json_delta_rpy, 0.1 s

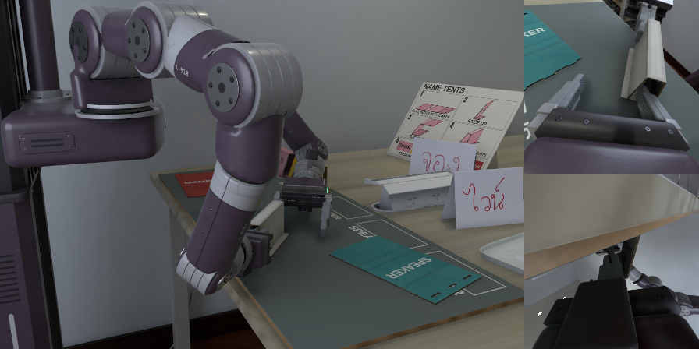R 295 -219 58, 63 75 -19, -77 64 -1, 2. L 407 -138 31, -46 -73 -51, -84 54 -1, 94. Base. Camera 29 -977 400, 32 91 -27, 94 -33 0

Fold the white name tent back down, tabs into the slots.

{"right": {"position": {"x": -0.5, "y": 0.5, "z": -1.4}, "grip": 0.00}}
